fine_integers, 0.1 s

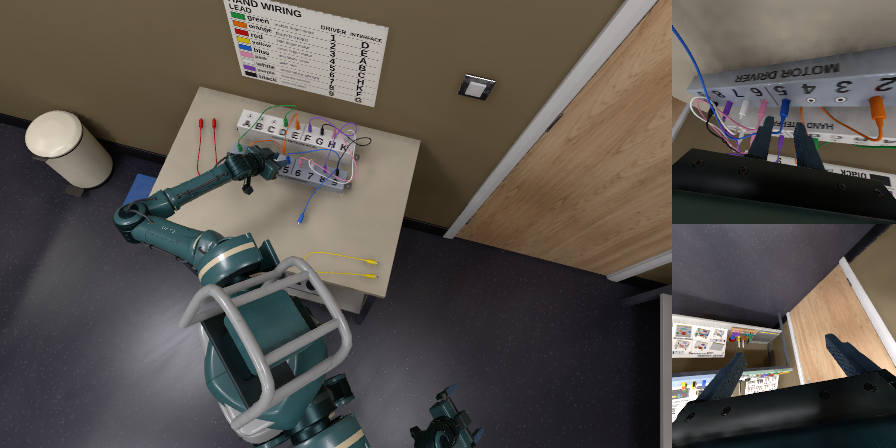R 410 -329 98, 71 0 -71, 0 100 0, 110. L 291 564 100, 67 24 -71, -34 94 0, 29. Base. Camera 95 -113 1344, 19 30 -93, 89 -46 3
41002,-32920,9849,-42,23555,15,11000,29065,56353,9978,-4039,23277,1669,2908,0,0,0

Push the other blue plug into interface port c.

40992,-32919,9855,-45,23554,16,11000,28294,56036,12142,-4030,23274,1661,3208,-1,4,-3
